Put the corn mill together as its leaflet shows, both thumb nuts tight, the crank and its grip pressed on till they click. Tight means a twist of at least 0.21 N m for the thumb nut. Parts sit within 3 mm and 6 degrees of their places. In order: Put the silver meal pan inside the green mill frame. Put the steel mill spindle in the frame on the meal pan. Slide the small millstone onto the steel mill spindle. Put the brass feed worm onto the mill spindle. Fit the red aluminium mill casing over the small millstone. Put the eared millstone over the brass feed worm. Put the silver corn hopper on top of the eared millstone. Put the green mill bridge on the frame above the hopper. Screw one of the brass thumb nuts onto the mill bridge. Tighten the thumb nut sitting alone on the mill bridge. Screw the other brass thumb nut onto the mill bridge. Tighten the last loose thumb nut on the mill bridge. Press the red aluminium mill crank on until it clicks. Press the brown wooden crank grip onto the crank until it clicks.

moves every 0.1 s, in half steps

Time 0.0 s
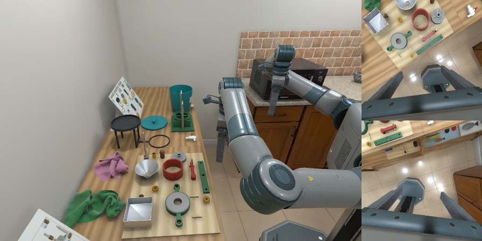C531 R612615473500600500539500592128e638587543 L540629407500600500539500592128e548588327

R502498499 L502498499
R502496499 L502496499
R502486499e498492501 L502486499e499490503
R502474499e498480501 L504474499e499478503
R504460499e498464501 L504460499e499462503
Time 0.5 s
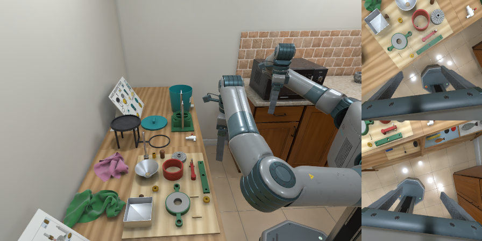C531 R612613473500600500539500592128e638585542 L540626407500600500539500592128e548587327

R504448499e498454501 L504448499e499452503
R504436499e499444498 L502434499e499442504
R502430499e499440498 L502430499e500440506
R502434499e497444499 L502434499e500442506
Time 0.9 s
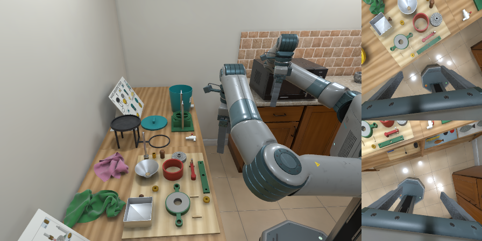C531 R612603473500600500539500592128e638576542 L540616407500600500539500592128e548578327

R502438499e497446499 L502438499e499446504
R502442499e497448499 L502442499e499446504
R502446499e498450501 L502444499e499448503
R504444499e498450501 L504444499e499448503
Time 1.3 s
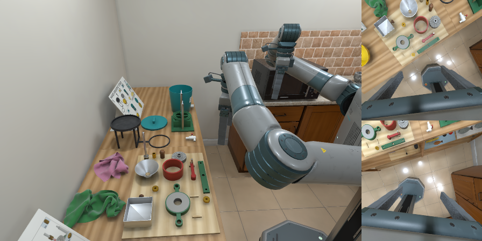C531 R612593473500600500539500592128e638567542 L540607407500600500539500592128e548569327

R504444499e498450501 L504442499e499448503
R504446499e498450501 L504446499e499448503
R502442499e498448501 L502442499e499446503
R502442499e498448501 L502442499e499446503
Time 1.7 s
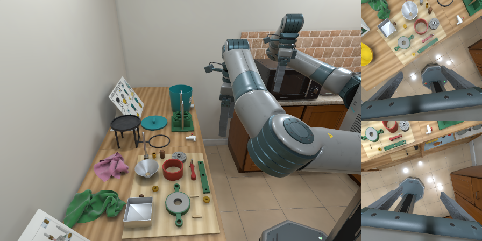C531 R612584473500600500539500592128e638558542 L540598407500600500539500592128e548560327

R502440499e498446501 L502440499e499446504
R504442499e498448501 L502442499e499446504
R504442499e498448501 L502442499e499446504
R504444499e498450501 L504444499e499446503
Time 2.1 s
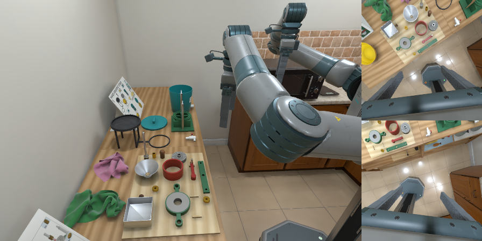C531 R612575473500600500539500592128e638548542 L540589407500600500539500592128e548550327

R502446499e498450501 L504446499e499448503
R502454499e499454503 L504452499e498452501
R502464499e499466503 L502464499e498462501
hold
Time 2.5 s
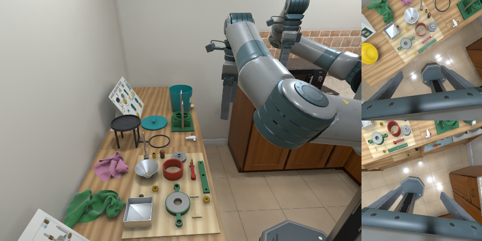C531 R612568473500600500539500592128e638540542 L540582407500600500539500592128e548542327

hold
hold
hold
B501499500
B506495499
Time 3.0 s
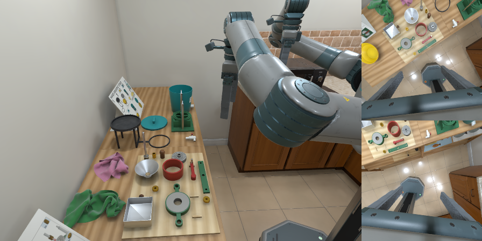C531 R612567473500600500539500592128e638539543 L540581407500600500539500592128e548541327

B514488497
B521481496
B528476495
B535471494
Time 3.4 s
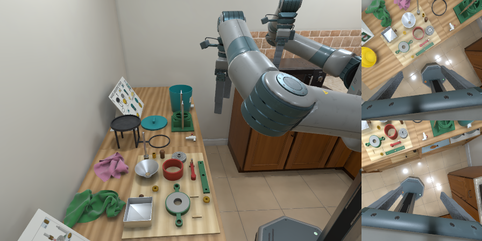C531 R608567483500600500540500592128e635540554 L535581418500600501540499591128e542541339

B540466493
B544461492
B547459491
B549457491
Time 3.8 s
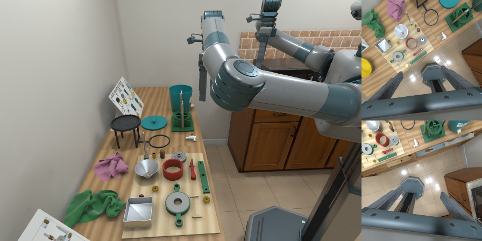C531 R599567508500600500542500591128e628539577 L525581445500600500543500591128e530541365

B550456491
B551456491
B550457490
B547459491
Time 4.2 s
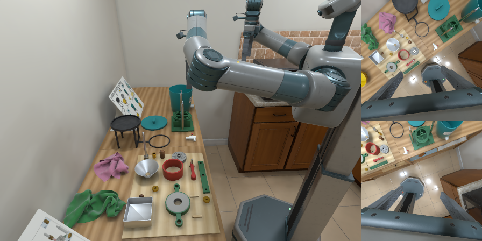C531 R589568538500600500545500589128e621539605 L514581477500600500545500589128e517541396

B543462492
R506496493 B539466493
B534470494
B528476495
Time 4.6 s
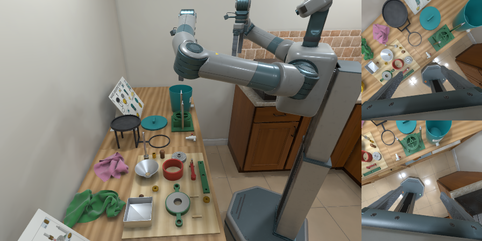C531 R583567561500600500547500588128e615539628 L506581502500600500547500588128e507541421

B521482496
B514488497
hold
hold
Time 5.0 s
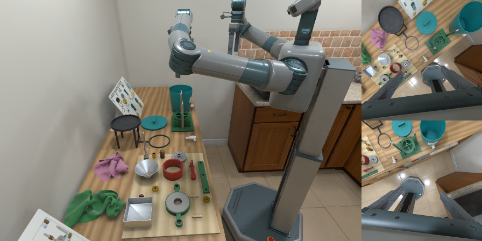C531 R580568570500600499548500588128e613539636 L503581512500600500548500588128e503541430

hold
hold
hold
hold
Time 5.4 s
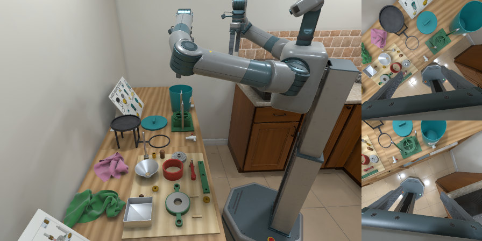C531 R581567568500600500548500588128e613539636 L503581510500600500548500588128e503541430

hold
hold
hold
L505496496
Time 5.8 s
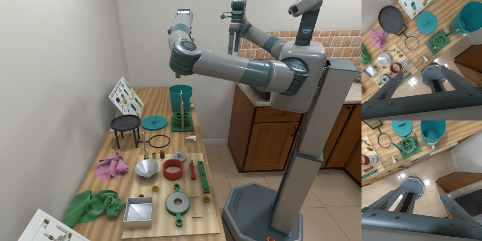C531 R581567569500600500548500588128e613539636 L503581511500600500548500588128e503541430

hold
hold
hold
E505501
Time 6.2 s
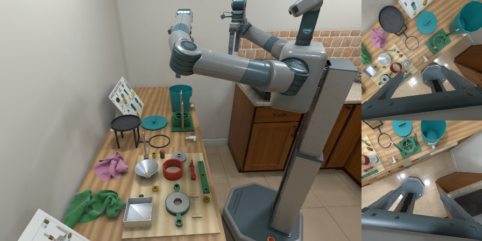C531 R581567569500600500548500588128e613539636 L503581510500600500548500588128e503541430

E526507
E558515
E588522
E604526
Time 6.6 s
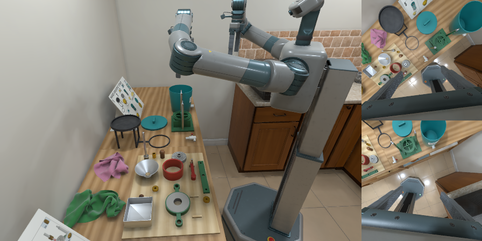C531 R581567569500600500548500588128e613539636 L503581510500600500548500588128e503541430

E600525
E576520
hold
hold
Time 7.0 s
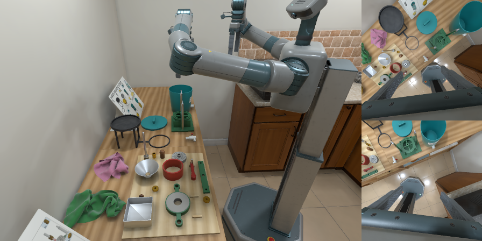C531 R581567569500600500548500588128e613539636 L503581510500600500548500588128e503541430

hold
hold
hold
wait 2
R514498513500504500500e526494513 L498506488500494502500e502494486
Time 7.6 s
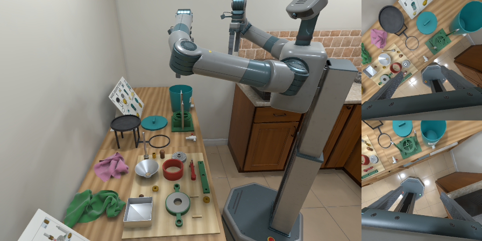C531 R581567569500600500548500588128e613539636 L503581510500600500548500588128e503541430

R526498529500508500500e559482524 L490516474500486502500e508486467
R545496556500514500500e605466540 L484530453501476504500e514478442
R560494575500518500500e640460546 L478542436501468504500e515490425
R568496589500520500500e657464545 L471556420501460504500e515510413
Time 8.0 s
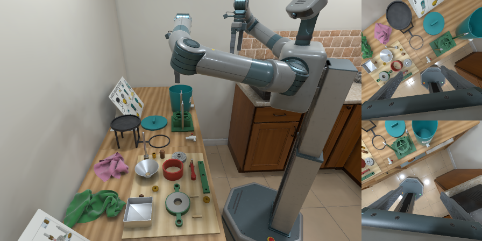C531 R587567578500600500554500584128e627534641 L500586503498600500535501594128e505538422

R568498589500522502500e654476536 L464564413501454504500
R556500574500518500500e628484524 L459570408501452506500
R541500556500514500500e597488512 L457572404501452506500
R525500531e558492504 L457572404501452506500
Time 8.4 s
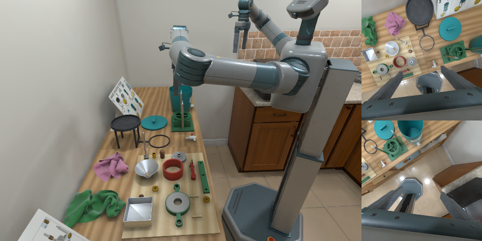C531 R596567590500600500562500578128e650530646 L493598488495600500509501600128e508543407

L458572402501450506500
R506498503502502500500 L458572402499450506500
L458572400499450506500
L460570402497450508500
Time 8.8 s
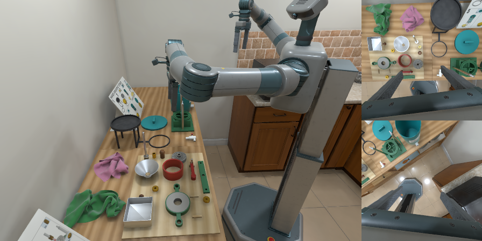C531 R597567591500600500563500577128e654530646 L485610472492600498481500598128e512551393

L462570402497452508500e531532434
L464568403497452508500
L462570400497452506500
L460568402497450506500
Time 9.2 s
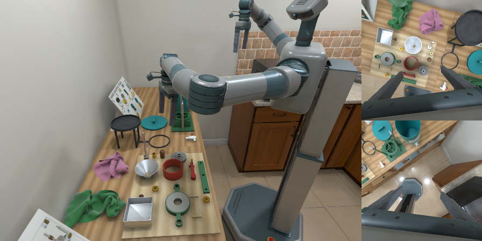C531 R597567591500600500563500577128e654530646 L479622457490599494455501589128e517556383

L458568402497450506500
L456570399497450506500
R504498501 L456570399495452507500
L460570400495452507500
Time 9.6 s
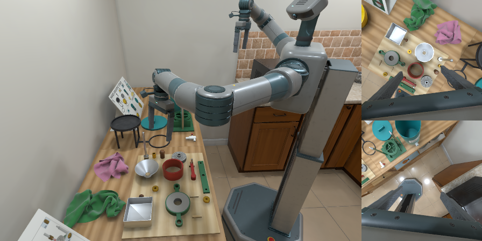C531 R597567591500600500563500577128e654530646 L471633440490599489432501573128e522562375

L462568402495452505500
L464570403495450505500
L464570403495450505500
L466572403493450505500
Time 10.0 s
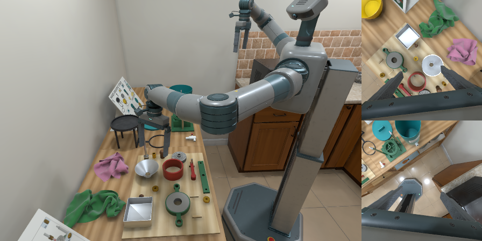C531 R597567591500600500563500577128e654530646 L465645425491598484414501551128e525566371

L463572405493452505500
L461572404493452503500
L459572404493452503500
L461570404493452503500e489518514
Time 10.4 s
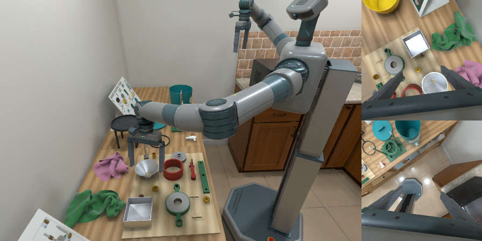C531 R597567591500600500563500577128e654530646 L458658409496598478403501526128e525570371

L463570407493452505500e487518518
L467566409493454505500
L471562418493460503500
L480554436495470503500
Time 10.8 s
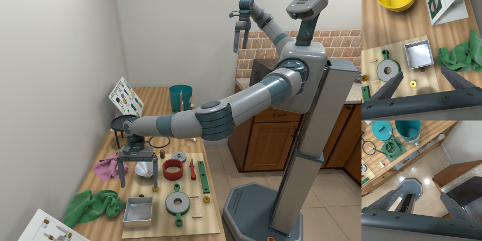C531 R597567591500600500563500577128e654530646 L452669395501597475400501501128e523573374

L491546458498482502500
L498530477
hold
hold
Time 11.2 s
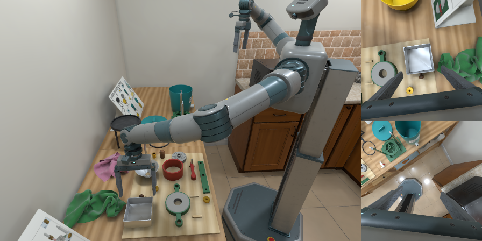C531 R597567591500600500563500577128e654530646 L451674390502597474400500495128e522576375

hold
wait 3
L504496501
R506498501 L506494501
hold
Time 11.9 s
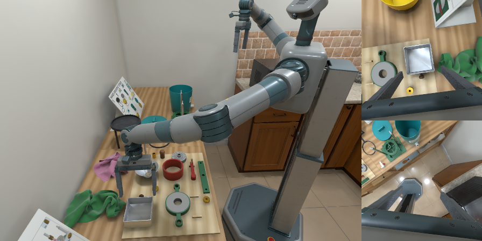C531 R597567591500600500563500577128e654530646 L451674390501597474400500495128e522576375

hold
hold
hold
L508508501
L512522498
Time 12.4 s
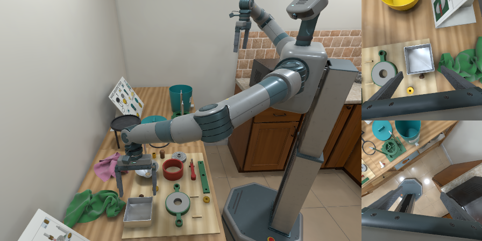C531 R597567591500600500563500577128e654530646 L452674390501597474400500495128e522576375

L513538494
L512550490
L508550491
L506544491
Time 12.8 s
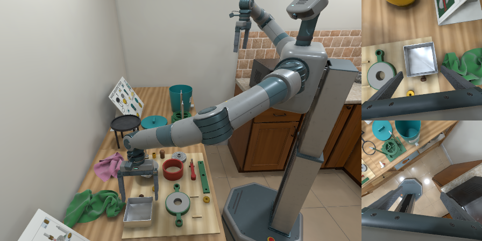C531 R597567591500600500563500577128e654530646 L453682389502597474400500495128e522578376

L501534492
L501528494
L501516496500500502500
hold
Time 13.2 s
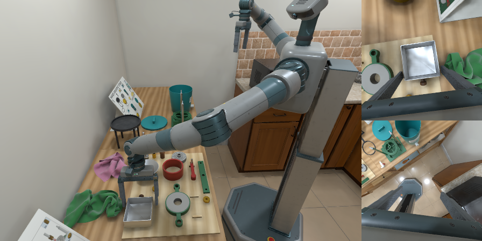C531 R597567591500600500563500577128e654530646 L453687388501597474400500495128e522581377

hold
L504498501500500500460
L504498501500500500460
L502498500500500500460
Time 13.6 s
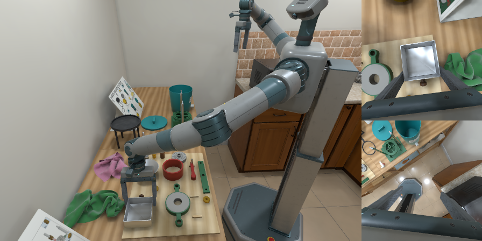C531 R597567591500600500563500577128e654530646 L453687388501597474400500495107e522581377

L502496500500500500490
L502496500500500500490
L502496500500500500490
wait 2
L504478501
L506460503
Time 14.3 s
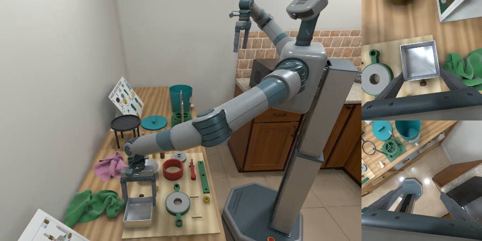C531 R597567591500600500563500577128e654530646 L453686388501597474400500495108e522581377

L513438506500502500500
L527428511500506500500
L555428521500512500500
L583434534498520500500
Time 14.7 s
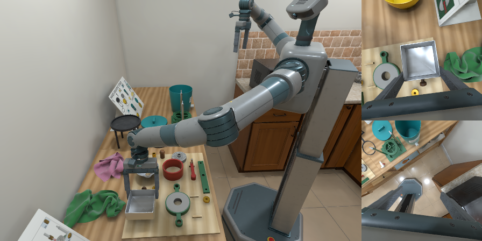C531 R597567591500600500563500577128e654530646 L458676390500597474400499499108e526576371

L606440546498524500500
L614442558500528500500
L614450570500530498500
L608460583500532498500e524484476
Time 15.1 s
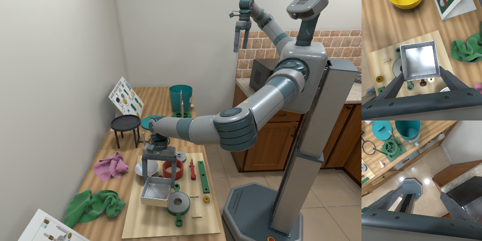C531 R597567591500600500563500577128e654530646 L475667399495596474401499515108e535572361

L599472598500532498500e502490498
L589480608500532498500e483496515
L583488621500532498500e464504534
L576492628500530498500
